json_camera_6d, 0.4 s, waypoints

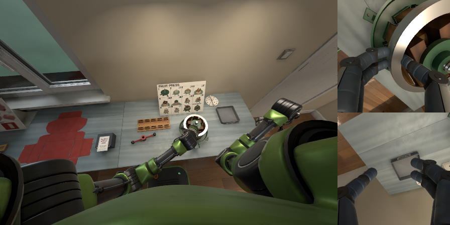R 592 72 700, 3 35 93, -98 -15 9, 55, tips 0 -37 145, 12 36 147, -12 36 147. L 161 158 816, 12 31 94, 48 -85 22, 14, tips 0 17 145, 12 -14 146, -12 -14 146. Base. Head -6 59. Camera 950, 0 -51 -86
{"right": {"position": [0.592, 0.072, 0.700], "rotation": [-0.173, 0.923, -0.345, -0.985, -0.152, 0.087], "gripper": 0.055, "thumb": [0.000, -0.037, 0.145], "index": [0.012, 0.036, 0.147], "middle": [-0.012, 0.036, 0.147]}, "left": {"position": [0.161, 0.158, 0.816], "rotation": [-0.870, -0.423, 0.253, 0.477, -0.851, 0.217], "gripper": 0.014, "thumb": [0.000, 0.017, 0.145], "index": [0.012, -0.014, 0.146], "middle": [-0.012, -0.014, 0.146]}, "base": [0.000, 0.000, 0.000], "head": [-0.101, 1.029]}

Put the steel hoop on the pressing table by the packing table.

{"right": {"position": [0.592, 0.072, 0.700], "rotation": [-0.173, 0.923, -0.345, -0.985, -0.152, 0.087], "gripper": 0.055, "thumb": [0.000, -0.036, 0.146], "index": [0.012, 0.036, 0.147], "middle": [-0.012, 0.036, 0.147]}, "left": {"position": [0.162, 0.145, 0.795], "rotation": [-0.872, -0.419, 0.253, 0.473, -0.854, 0.215], "gripper": 0.000, "thumb": [0.000, -0.005, 0.134], "index": [0.012, 0.001, 0.139], "middle": [-0.012, 0.003, 0.139]}, "base": [0.000, 0.000, 0.000], "head": [-0.101, 1.029]}
